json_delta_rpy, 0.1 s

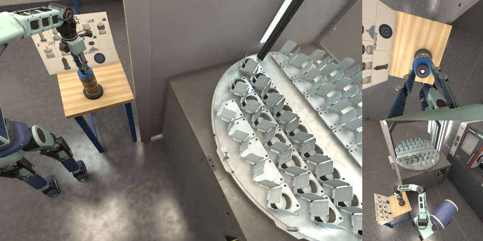R 137 -487 226, 1 1 -100, -93 -37 -1, 50. Base. Camera -672 -470 1032, 34 -34 -88, -50 -85 14

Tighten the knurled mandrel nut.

{"arm": {"position": {"x": 0.0, "y": 0.5, "z": 0.0}, "rotation": {"roll": 0.2, "pitch": 0.1, "yaw": 3.1}, "grip": 0.25}}
